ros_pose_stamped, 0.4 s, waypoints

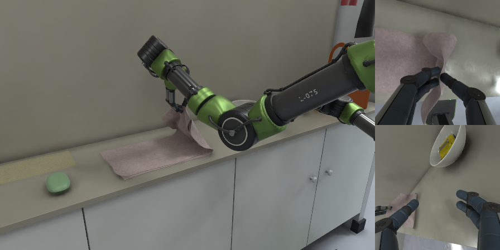R 637 -112 85, 74 52 -42, 0 -63 -78, 70, tips 0 -44 145, 12 43 147, -12 43 147. L 711 295 153, 24 -20 -95, 0 -98 21, 0, tips 0 13 145, 12 -2 147, -12 -3 146. Camera -109 766 436, 80 -49 -35, -53 -85 -1
right_pose: {position: {x: 0.6375, y: -0.1121, z: 0.0854}, orientation: {x: -0.825, y: 0.175, z: -0.367, w: 0.392}}
right_gripper: {position: 0.0699}
right_thumb: {thumb_x: 0.0000, thumb_y: -0.0440, thumb_z: 0.1451}
right_index: {index_x: 0.0115, index_y: 0.0430, index_z: 0.1467}
right_middle: {middle_x: -0.0115, middle_y: 0.0430, middle_z: 0.1467}
left_pose: {position: {x: 0.7113, y: 0.2949, z: 0.1534}, orientation: {x: 0.987, y: 0.014, z: 0.121, w: 0.102}}
left_gripper: {position: 0.0000}
left_thumb: {thumb_x: 0.0000, thumb_y: 0.0133, thumb_z: 0.1455}
left_index: {index_x: 0.0115, index_y: -0.0024, index_z: 0.1472}
left_middle: {middle_x: -0.0115, middle_y: -0.0026, middle_z: 0.1460}

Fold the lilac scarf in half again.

right_pose: {position: {x: 0.6375, y: -0.1119, z: 0.0855}, orientation: {x: -0.825, y: 0.175, z: -0.367, w: 0.392}}
right_gripper: {position: 0.0698}
right_thumb: {thumb_x: 0.0000, thumb_y: -0.0438, thumb_z: 0.1451}
right_index: {index_x: 0.0115, index_y: 0.0435, index_z: 0.1467}
right_middle: {middle_x: -0.0115, middle_y: 0.0428, middle_z: 0.1468}
left_pose: {position: {x: 0.7102, y: 0.3832, z: 0.1304}, orientation: {x: 0.986, y: 0.014, z: 0.133, w: 0.104}}
left_thumb: {thumb_x: 0.0000, thumb_y: 0.0051, thumb_z: 0.1424}
left_index: {index_x: 0.0115, index_y: 0.0048, index_z: 0.1440}
left_middle: {middle_x: -0.0115, middle_y: 0.0018, middle_z: 0.1439}
